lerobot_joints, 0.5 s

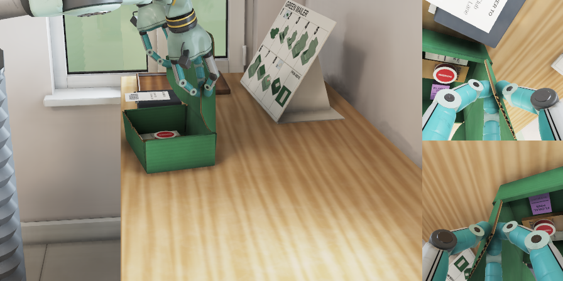R joints 104 32 -106 90 113 -76 -49, 614 -140 965, 30 15 -94, -61 79 -7, 0, tips 0 -10 147, 6 3 146, -5 5 146. L joints 95 33 -92 91 109 -88 -43, 610 137 964, 30 -15 -94, 61 79 7, 0, tips 0 12 147, 7 -2 146, -3 -4 146. Torso joints 329. Base. Camera 237 -1470 1355, 27 90 -34, 96 -29 0
{"right_j1.pos": 104.0, "right_j2.pos": 32.3, "right_j3.pos": -106.0, "right_j4.pos": 90.4, "right_j5.pos": 112.6, "right_j6.pos": -75.9, "right_j7.pos": -48.8, "right_grip.pos": 0, "right_thumb_x.pos": 0.0, "right_thumb_y.pos": -10.3, "right_thumb_z.pos": 147.2, "right_index_x.pos": 6.3, "right_index_y.pos": 3.0, "right_index_z.pos": 145.8, "right_middle_x.pos": -4.7, "right_middle_y.pos": 4.6, "right_middle_z.pos": 145.6, "left_j1.pos": 95.2, "left_j2.pos": 33.3, "left_j3.pos": -91.6, "left_j4.pos": 91.3, "left_j5.pos": 109.5, "left_j6.pos": -88.3, "left_j7.pos": -42.7, "left_grip.pos": 0, "left_thumb_x.pos": 0.0, "left_thumb_y.pos": 11.6, "left_thumb_z.pos": 146.8, "left_index_x.pos": 7.4, "left_index_y.pos": -1.5, "left_index_z.pos": 146.1, "left_middle_x.pos": -3.5, "left_middle_y.pos": -3.6, "left_middle_z.pos": 145.6, "t1.pos": 329.3, "forward.pos": 0.0, "left.pos": 0.0, "turn_left.pos": 0.0}

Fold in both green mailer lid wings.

{"right_j1.pos": 105.9, "right_j2.pos": 30.8, "right_j3.pos": -108.8, "right_j4.pos": 93.0, "right_j5.pos": 110.0, "right_j6.pos": -74.4, "right_j7.pos": -35.2, "right_grip.pos": 0, "right_thumb_x.pos": 0.0, "right_thumb_y.pos": 2.5, "right_thumb_z.pos": 140.7, "right_index_x.pos": -7.0, "right_index_y.pos": -3.9, "right_index_z.pos": 137.3, "right_middle_x.pos": 6.8, "right_middle_y.pos": -3.7, "right_middle_z.pos": 137.4, "left_j1.pos": 96.5, "left_j2.pos": 31.9, "left_j3.pos": -93.9, "left_j4.pos": 93.3, "left_j5.pos": 107.6, "left_j6.pos": -87.8, "left_j7.pos": -29.7, "left_grip.pos": 0, "left_thumb_x.pos": 0.0, "left_thumb_y.pos": -0.3, "left_thumb_z.pos": 140.2, "left_index_x.pos": -7.1, "left_index_y.pos": 3.7, "left_index_z.pos": 137.4, "left_middle_x.pos": 8.6, "left_middle_y.pos": 4.7, "left_middle_z.pos": 136.6, "t1.pos": 329.1, "forward.pos": 0.1, "left.pos": -0.1, "turn_left.pos": 0.0}
